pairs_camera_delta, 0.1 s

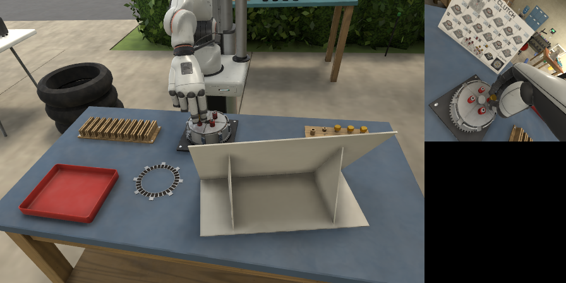R -45 -88 948, 7 76 65, 10 64 -76, 11, tips 21 50 176, 34 83 178, 9 81 178, -14 59 81, -31 58 73. Base. Camera 636, -7 -77 -64

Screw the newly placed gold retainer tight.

position x=+1 y=-1 z=-1 rotation rx=+0.3 ry=+5.1 rz=+4.8 grip=-11 thumb thumb_x=+1 thumb_y=+11 thumb_z=-3 index index_x=-1 index_y=-4 index_z=-2 middle middle_x=+0 middle_y=-7 middle_z=-3 ring ring_x=-1 ring_y=+2 ring_z=-1 little little_x=+0 little_y=+1 little_z=-1 | base forward=+0 left=+0 turn_left=+0.0
